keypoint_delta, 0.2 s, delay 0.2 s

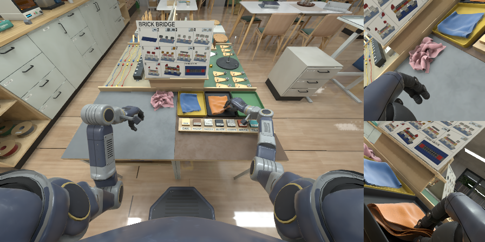R 299 610 548, -32 82 46, -48 -57 67, 1, tips 16 35 126, 24 52 126, 9 50 127, -10 43 56, -22 42 51. L -220 501 343, 0 100 0, -20 0 -98, 50, tips 15 -14 125, 24 -79 125, 6 -80 125, -10 -40 66, -21 -39 60. Base. Head 0 54. Camera 645, 0 81 58, 100 0 0

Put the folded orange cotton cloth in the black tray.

R500502509497497503502502497t501528489i496487495m496487493r500500500l501499501 L500500500499500496501500505t500500500i500500500m500500500r500500500l500500500 B500500500
